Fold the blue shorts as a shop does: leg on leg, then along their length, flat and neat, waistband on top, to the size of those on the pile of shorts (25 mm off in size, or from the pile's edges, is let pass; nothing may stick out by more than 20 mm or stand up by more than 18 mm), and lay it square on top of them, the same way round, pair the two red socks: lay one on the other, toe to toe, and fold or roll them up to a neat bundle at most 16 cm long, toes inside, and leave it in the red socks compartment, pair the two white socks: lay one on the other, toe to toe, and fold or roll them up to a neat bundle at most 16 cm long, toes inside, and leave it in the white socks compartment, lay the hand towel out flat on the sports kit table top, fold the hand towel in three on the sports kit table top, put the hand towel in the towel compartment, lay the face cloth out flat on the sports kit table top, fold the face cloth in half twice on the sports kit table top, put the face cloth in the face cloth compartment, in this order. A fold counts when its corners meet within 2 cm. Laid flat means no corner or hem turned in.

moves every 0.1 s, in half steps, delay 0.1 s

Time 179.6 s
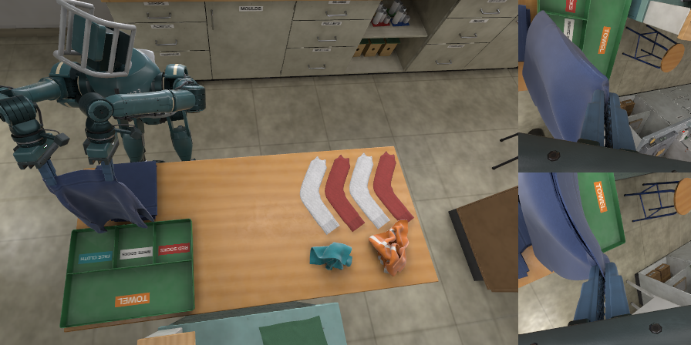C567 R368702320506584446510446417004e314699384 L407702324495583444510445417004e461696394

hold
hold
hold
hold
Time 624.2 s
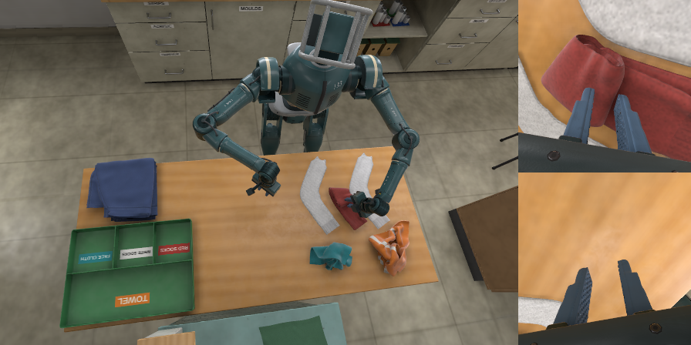C567 R530793349500600500421500561030e468739393 L634822346479591535549540423024e673749393

L515484473488500492500
L516482475486500492500
L516478477486500492500
L514474479486500490500e511470502
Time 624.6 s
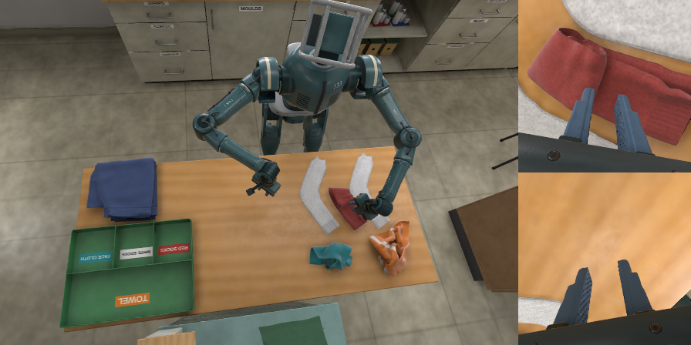C567 R530793349500600500421500561030e468739393 L637818340484595526551531420024e673746393

L513470481486500490500
L511468484488500492500
L510474488491500494500
L507482493493500495500
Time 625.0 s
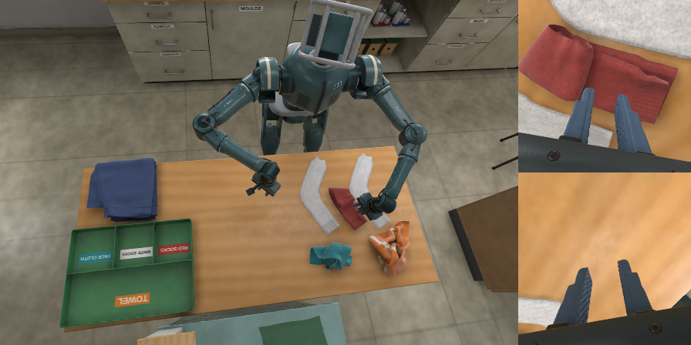C567 R530793349500600500421500561030e468739393 L640812336490598517552520417024e676740393

L503490495
hold
hold
hold
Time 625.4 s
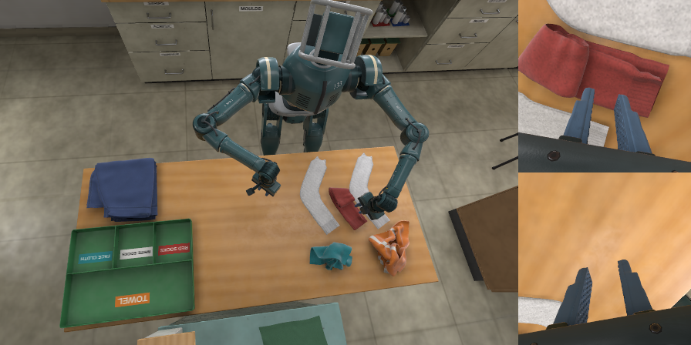C567 R530793349500600500421500561030e468739393 L640810335492599515553517417024e676738393

L508504488498502500520
L516508475498502498500
L522514465496500499500
L525518463496500499500
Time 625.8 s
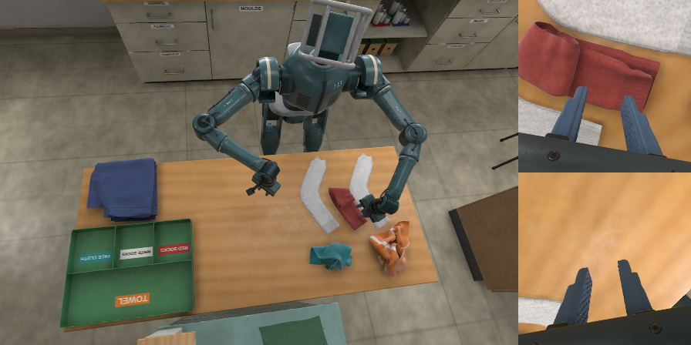C567 R530793349500600500421500561030e468739393 L643811332493599514552516416043e675739393

L526526465496500499500
L521532470
L516542475498502498500
L512546475
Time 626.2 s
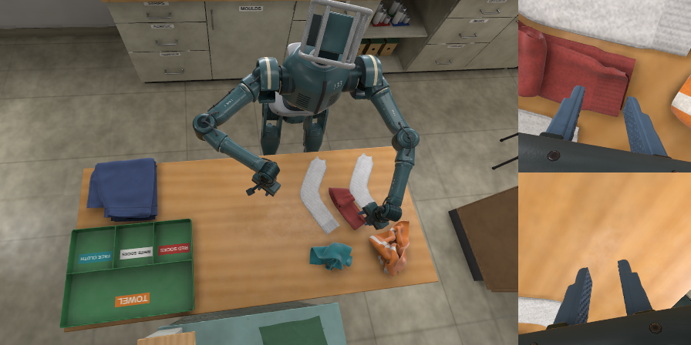C567 R530793349500600500421500561030e468739393 L647817325493599512552514416044e669743390

L509542482
L506530487
L503516493
hold
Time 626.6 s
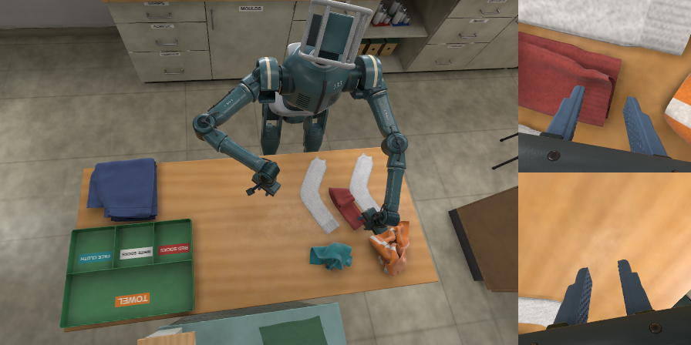C567 R530793349500600500421500561030e468739393 L649825321493599511552513415044e660749388

hold
hold
L500504502500498500500
L497506507
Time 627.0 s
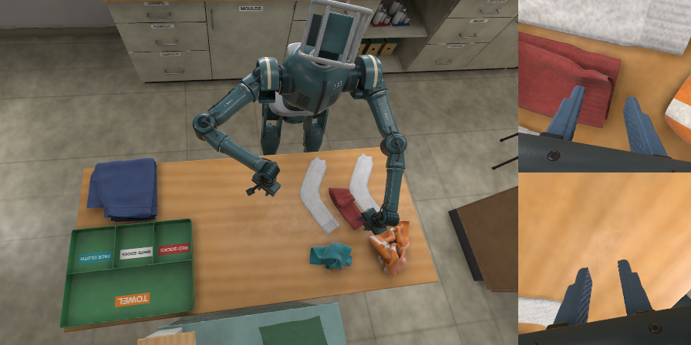C567 R530793349500600500421500561030e468739393 L649825321493599511552513415044e659750387

L498510509
L497510507
L497512507
L499510506
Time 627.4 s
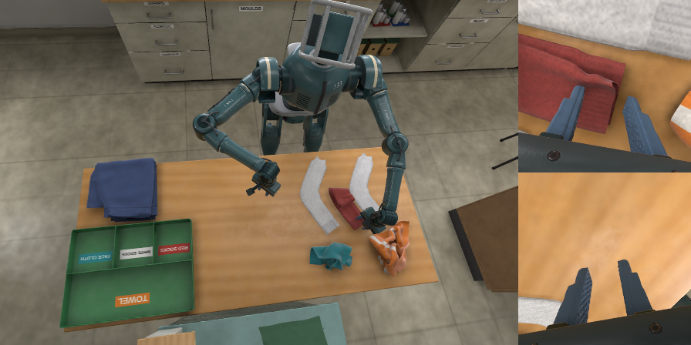C567 R530793349500600500421500561030e468739393 L648827323493599511552513416044e661750388

L501508504
hold
hold
hold
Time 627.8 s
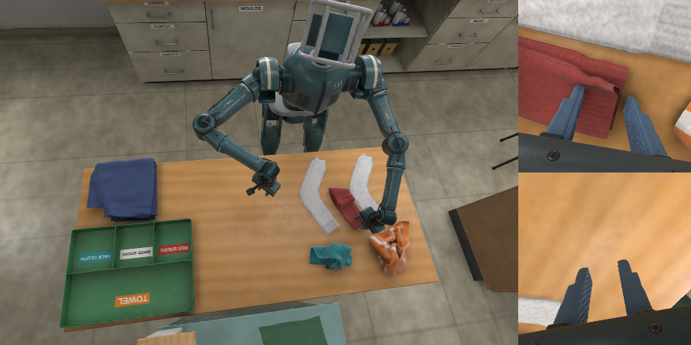C567 R530793349500600500421500561030e468739393 L648828323493599511552513416044e662751389

hold
L500504502
L498508502
L500508502
L500508500
hold
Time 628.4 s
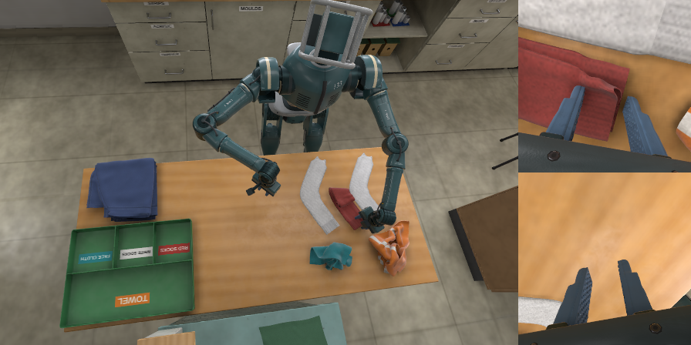C567 R530793349500600500421500561030e468739393 L648829324493599511552513416044e662751389

L500510500
hold
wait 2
L498508502502500500460
L495508507502500500460
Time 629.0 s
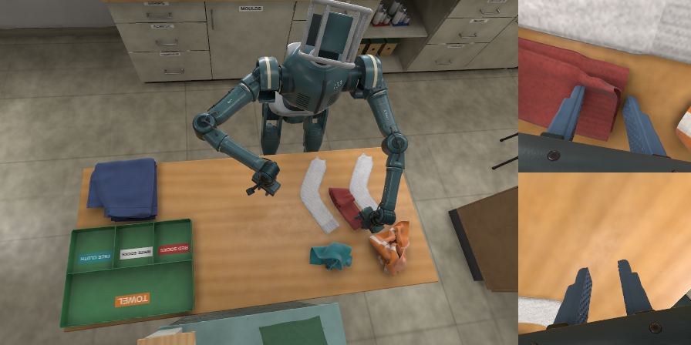C567 R530793349500600500421500561030e468739393 L648829324494599511553512416043e662751389

L492508512502500502460
L490506514502500502500
L492504514
L494506511
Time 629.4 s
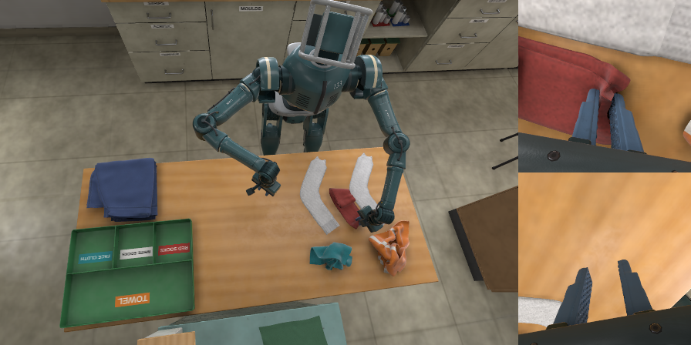C567 R530793349500600500421500561030e468739393 L647829325494599511553513416010e664751389

L494508511
L494506511
L496506509
hold
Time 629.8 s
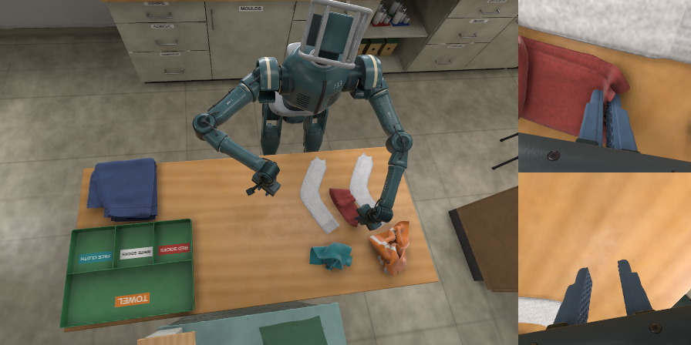C567 R530793349500600500421500561030e468739393 L646829327494599511553513416006e666750390

L499508504
hold
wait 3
L500494502498500498500
L499488504495500497500
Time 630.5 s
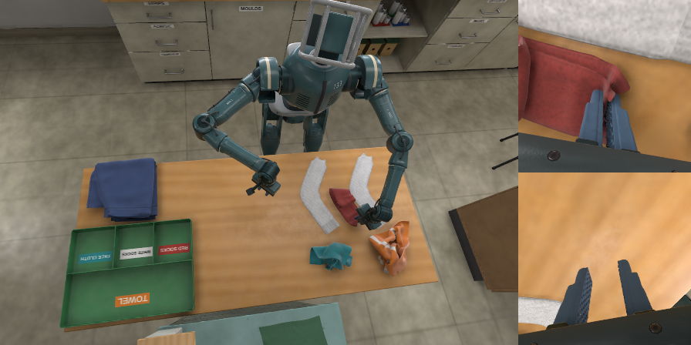C567 R530793349500600500421500561030e468739393 L646829327494599511553513416006e667750390

L495478507493500497500
L494470509493500495500
L494464511491500494500
L494466511491500494500
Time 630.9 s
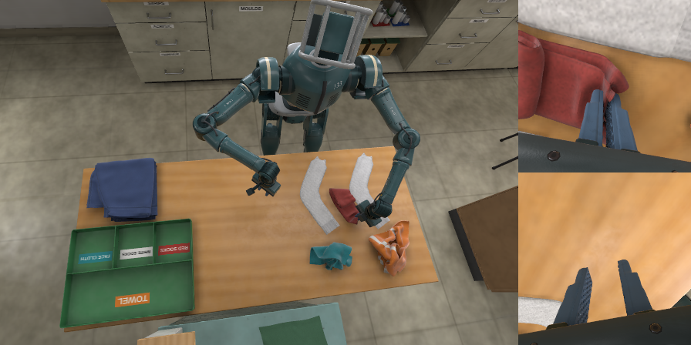C567 R530793349500600500421500561030e468739393 L645824329497600506553507415006e672746392

L490468514491500494500
L489472516491500494500
L490476514491500496500
L492484510495500497500
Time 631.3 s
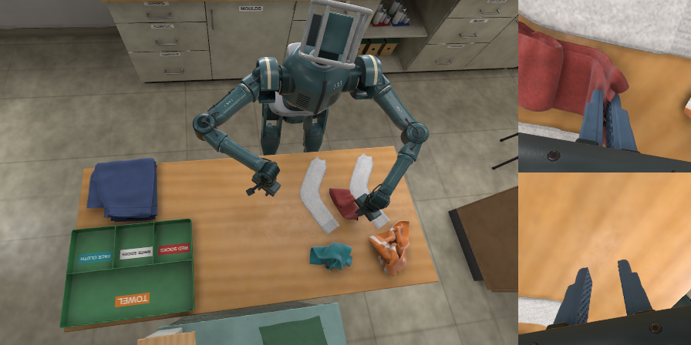C567 R530793349500600500421500561030e468739393 L643818332502600499553498415006e678740395

L494492503498500498500
L498498500
hold
hold
L495492505495500497500
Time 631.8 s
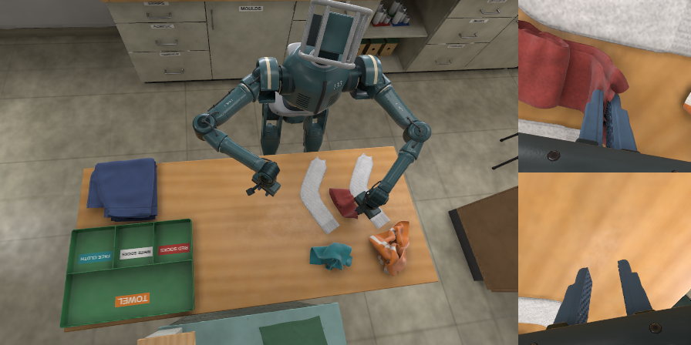C567 R530793349500600500421500561030e468739393 L642816333503600497553496415006e680738395

L489484514491500494500
L486480521488502492500
L484482525486502492500
L483488530484500491500
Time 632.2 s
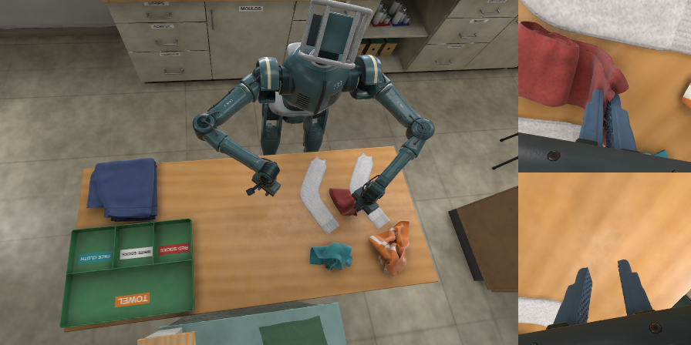C567 R530793349500600500421500561030e468739393 L640813336507599490552488415006e682736397

L482496532484500489500
L482500532484500489500
L481500530481500487500
L481506530481500487500
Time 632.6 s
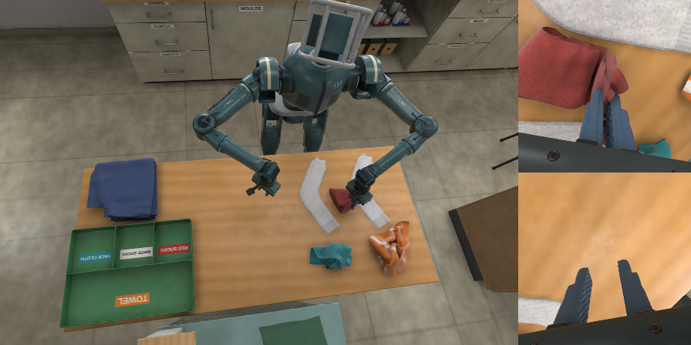C567 R530793349500600500421500561030e468739393 L636812343514596478551473418005e684733398

L481512530481500485500
L483520528479500486500
L483524526479500488500e479508484
Re500502500 L486524523479500488500e479514486
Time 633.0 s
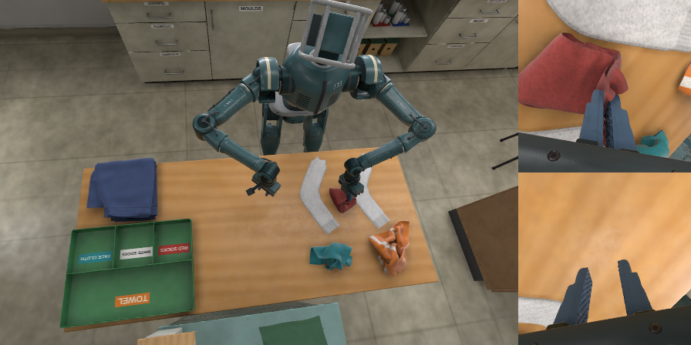C567 R530793349500600500421500561030e468739393 L632815349524590463547456423005e682734397

L489520518482500489500e477520486
L493520516486500490500
L494516509488500492500
L497510505
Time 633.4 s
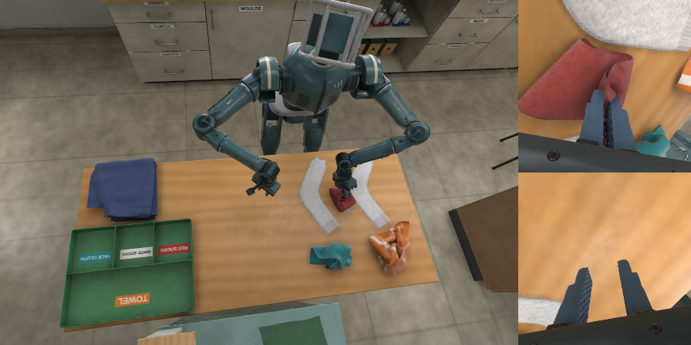C567 R530793349500600500421500561030e468739393 L630819353530583453543444430005e678737394

hold
hold
hold
hold
L500500502491500494500
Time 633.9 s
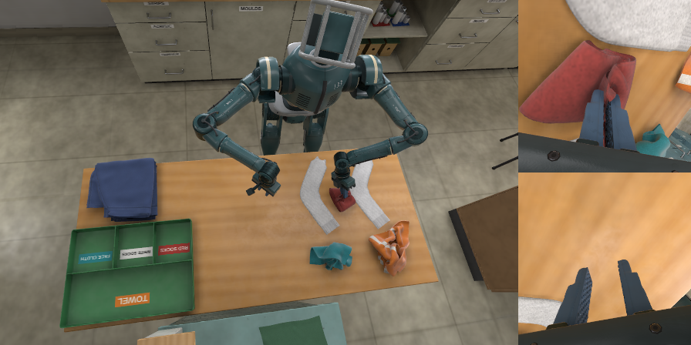C567 R530793349500600500421500561030e468739393 L630820354531582451543442431005e677738394

L499500506480500490500
L500502508477500486500
L499502506479500488500
L500500502486500492500
